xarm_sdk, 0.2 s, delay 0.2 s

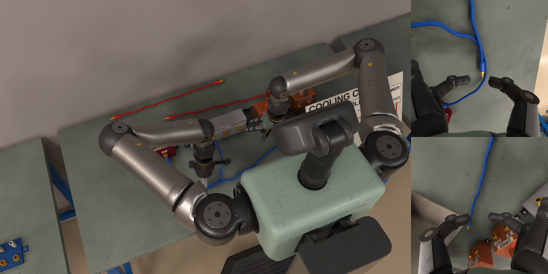R 443 -151 92, 3 -5 -100, 77 64 0, 30, tips 0 -25 129, 23 103 128, 0 22 130, -23 103 128. L 388 165 68, 2 5 -100, -95 32 0, 30, tips 0 25 129, 23 -103 129, 0 -23 131, -23 -102 129. Base. Camera -241 353 1372, 52 -17 -84, -37 -93 -4
right.set_servo_cartesian([442.5, -151.4, 92.2, -179.8, 3.3, 129.7])
right.set_gripper_position(199)
right.move_thumb(0.0, -25.0, 128.8)
right.move_index(23.0, 103.3, 128.4)
right.move_middle(0.0, 22.3, 130.3)
right.move_ring(-23.0, 103.3, 128.4)
left.set_servo_cartesian([388.0, 165.4, 67.7, -179.9, 2.8, -108.9])
left.set_gripper_position(203)
left.move_thumb(0.0, 24.6, 129.2)
left.move_index(23.0, -103.0, 128.7)
left.move_middle(0.0, -23.2, 130.6)
left.move_ring(-23.0, -102.4, 129.2)
base.move(0.0, 0.0, 0.0)

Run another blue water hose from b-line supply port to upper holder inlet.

right.set_servo_cartesian([430.1, -148.8, 92.6, -180.0, 3.0, 117.4])
right.set_gripper_position(198)
right.move_thumb(0.0, -24.6, 128.5)
right.move_index(23.0, 102.6, 128.2)
right.move_middle(0.0, 22.6, 130.5)
right.move_ring(-23.0, 102.6, 128.2)
left.set_servo_cartesian([380.9, 170.4, 59.4, -180.1, 2.8, -102.3])
left.set_gripper_position(201)
left.move_thumb(0.0, 24.2, 128.5)
left.move_index(23.0, -103.7, 128.4)
left.move_middle(0.0, -23.7, 130.7)
left.move_ring(-23.0, -102.3, 129.6)
base.move(-0.2, -0.1, 0.0)
